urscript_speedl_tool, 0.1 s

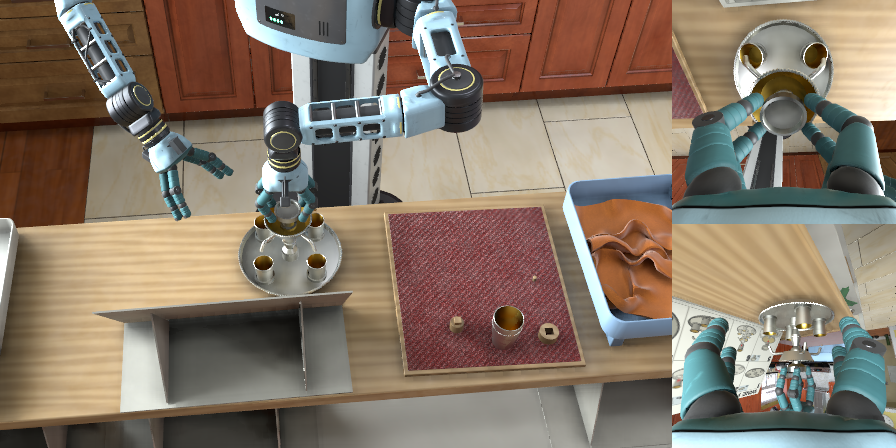R -262 1414 1216, 59 71 -40, 56 0 83, 112, tips 19 -66 131, 19 66 131, -19 66 131, -19 -66 131. L -89 1372 1137, 0 100 0, -100 0 -3, 41, tips 19 28 131, 19 -29 131, -19 -28 131, -19 29 131. Base. Camera 1525, 0 78 63, 100 0 0

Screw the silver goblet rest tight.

speedl(in_tool([0.000, 0.000, 0.000, 0.00, 0.00, 0.00]), a=5) # right
rq_move(0) # right
set_thumb([0.000, 0.000, 0.000]) # right
set_index([0.000, 0.000, 0.000]) # right
set_middle([0.000, 0.000, 0.000]) # right
set_ring([0.000, 0.000, 0.000]) # right
speedl(in_tool([0.000, 0.000, 0.000, 0.00, 0.00, 0.00]), a=5) # left
rq_move(179) # left
set_thumb([0.000, -0.017, 0.000]) # left
set_index([0.000, 0.017, 0.000]) # left
set_middle([0.000, 0.019, 0.000]) # left
set_ring([0.000, -0.015, 0.000]) # left
set_base([0.000, 0.000, 0.00])
